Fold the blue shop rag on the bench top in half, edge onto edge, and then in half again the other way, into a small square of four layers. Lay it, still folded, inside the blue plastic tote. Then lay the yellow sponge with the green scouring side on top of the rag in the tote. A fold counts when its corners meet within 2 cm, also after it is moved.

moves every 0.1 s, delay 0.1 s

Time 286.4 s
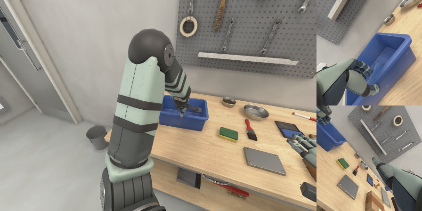C537 R603590295514594531539466585025t546587563i523621581m504628586r485623580e595544190 L537617383501600505474505404034t513484604i518437605m504437605r489437602e499520315

hold
hold
L500499499
hold
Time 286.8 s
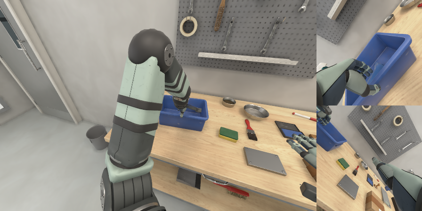C537 R603590295514594531539466585025t546587563i523621581m504628586r485623580e595544190 L537617382501600505474505404034t513484604i518437605m504437605r489437602e499520315

hold
L499498500500502500500
L500493504500510499500t500504500i500496500m500496500r500496500
L500488509499518498500t500508500i500493500m500493500r500493500e483501507
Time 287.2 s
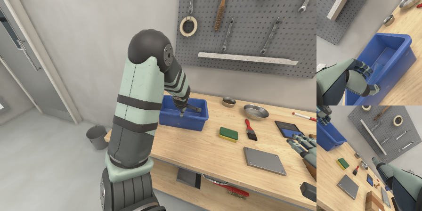C537 R603590295514594531539466585025t546587563i523621581m504628586r485623580e594544190 L537617383501600505471505405034t513484604i518437605m504437605r489437602e499520316

L500488513499525498500t500511500i500490500m500490500r500490500e489503508
L501489516498530498500e497508513
L503491518498534498500t500505500e502515521
L505493519497536499500m500498500e496523531
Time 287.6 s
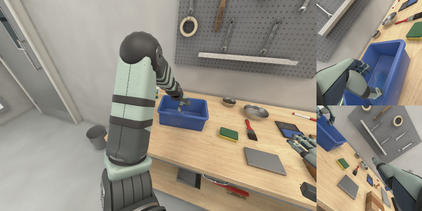C537 R603590295515594531539466585025t546587563i523621581m504628586r485623580e595544190 L538612390506600500436504424054t513494605i518428605m503428605r489427602e494521320

L505495519497537499500e487532539
L503496518497537499500
L503497516497535499500
L504497515497531500500
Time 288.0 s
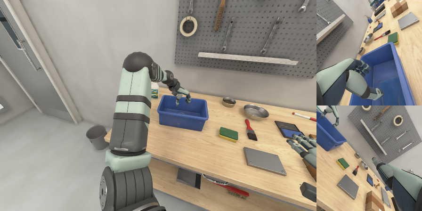C537 R603590295514594531539466585025t546587563i523621581m504628586r485623580e595544190 L540610398505600493405502470056t513495605i518427605m503427605r489426602e489535334

L503497512498525500500
L501498510499519500500
L499497507499513500500e504538514
L497497502499506500500
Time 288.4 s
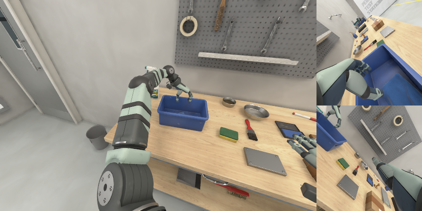C537 R603590294514594531539466585025t546587563i523621581m504628586r485623580e595544189 L541610404501599489400501505056t513495605i518427605m503426605r489426602e487557347

hold
hold
hold
hold
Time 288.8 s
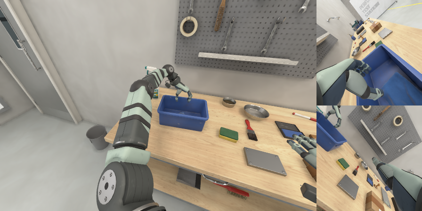C537 R603590294514594531539466585025t546587563i523621581m504628586r485623580e595544189 L540610405501599488400502508056t513495605i518427605m503426605r489426602e487562349

hold
L501499497
hold
hold
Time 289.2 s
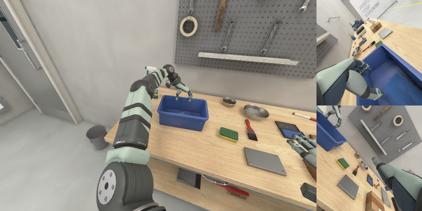C537 R603590294514594531539466585025t546587563i523621581m504628586r485623580e595544189 L541610404501599488400502508056t513495605i518427605m503426605r489426602e487562349

hold
L498516496
L497533496499500500500
L496540496498500500500
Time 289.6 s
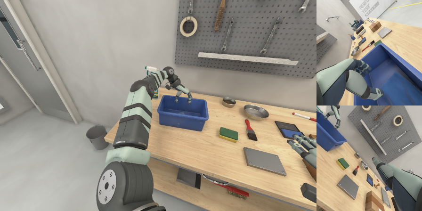C537 R603590294514594531539466585025t546587563i523621581m504628586r485623580e595544190 L541615404501599487400502508056t513495605i518427605m503426605r489426602e487562349

L496539496498500500500
L496536495
L497534494
L497529493500500500500
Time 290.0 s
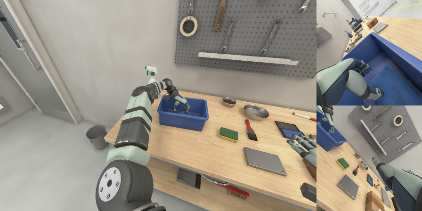C537 R603590294514594531539466585025t546587563i523621581m504628586r485623580e595544189 L539632403501599485400502508056t513495605i518427605m503426605r489426602e487569351

L497526493
L498519495
L498512497
L499509498
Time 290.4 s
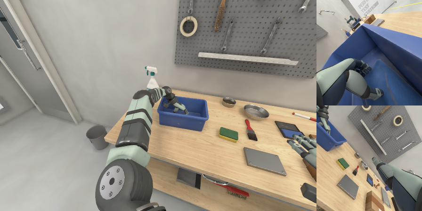C537 R603590294514594531539466585025t546587563i523621581m504628586r485623580e595544189 L539643401500599484400502508056t513495605i518427605m503426605r489426602e488574352

L500508498
hold
L498501497
hold
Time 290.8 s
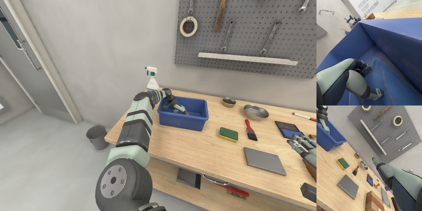C537 R603590294514594531539466585025t546587563i523621581m504628586r485623580e595544190 L539645402501599485400502508056t513496604i518427605m504427605r489426602e488577352

hold
L502501497
L507501496500501501500t499499500
L512500495500503500500
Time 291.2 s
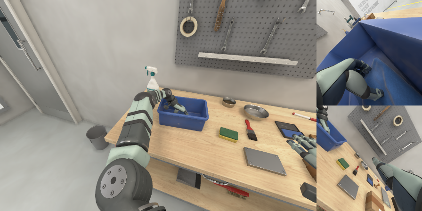C537 R603590295514594531539466585025t546587563i523621581m504628586r485623580e595544190 L540645402501599485400502508057t513496604i518427605m504427605r489426602e488576352

L517500494499504500500t499498500m500498501
L518500493499504500500t500498500
L518500493500505500500t500497500
L518501493500505500500
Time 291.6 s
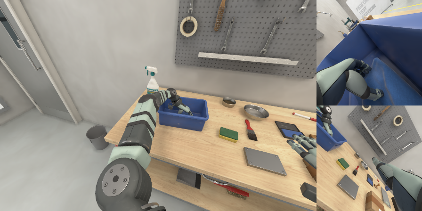C537 R603590294514594531539466585025t546587563i523621581m504628586r485623580e595544190 L547645400500599484401502514056t512496604i518427605m504427605r489426602e493579352

L519501493500505500500m499498500
L519500493500505501500
L518500494500504501500
L514501494500503500500
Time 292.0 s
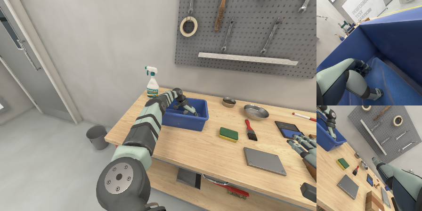C537 R603590294514594531539466585025t546587563i523621581m504628586r485623580e595544190 L555645398498599484402502522055t512494604i518427605m503426605r489426602e499584351

L509499494500502500500
L503491496
L499480497t500499500
L493468501501498499500t500501500m501500500
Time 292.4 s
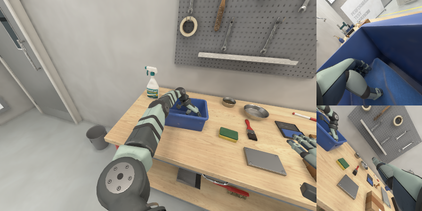C537 R603590294514594531539466585025t546587563i523621581m504628586r485623580e595544190 L558644398498599484403502524055t513494604i518427605m503425605r489426602e503585350

L486460505502495497500m501501500
L480456508502494496500
L478457509502493496500
L473463512503492496500
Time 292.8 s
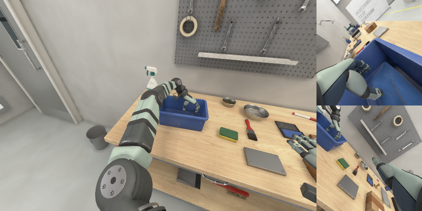C537 R603590294514594531539466585025t546587563i523621581m504628586r485623580e595544190 L552626401503599487402505517056t512494604i518427605m504426605r489426602e496574351

L468468516503491495500
L463477519503491495500
L459483520504491494500
L457488520504491494500
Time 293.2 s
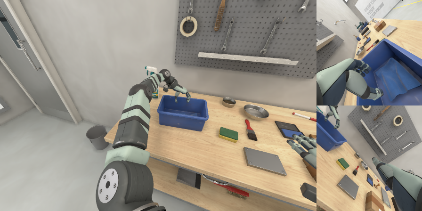C537 R603590294514594531539466585025t546587563i523621581m504628586r485623580e595544190 L538614410512599493401512503056t512494604i518427605m504426605r489426602e485567351

L457492520504491494500
L456497520504491494500
L460500518504491494500
L475500510
